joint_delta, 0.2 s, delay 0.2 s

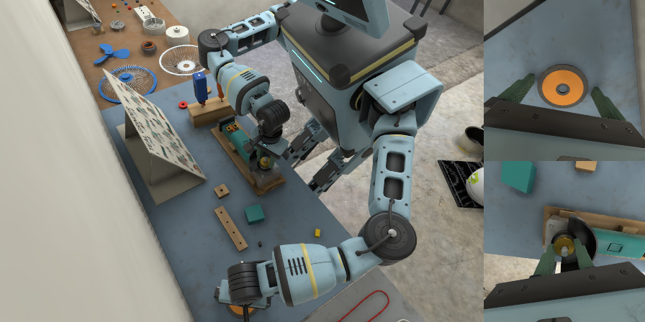R joints 113 -6 -96 101 87 -84 77, 323 114 106, 0 0 -100, 50 -86 0, 36. L joints 96 56 -85 71 -96 77 -105, 555 463 16, 0 0 -100, 86 -50 0, 110. Torso joints 425. Base. Camera 633 588 861, -25 -54 -81, -92 39 3

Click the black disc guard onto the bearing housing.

R499499498502498501502511 L501500500501500501501500 B500500500
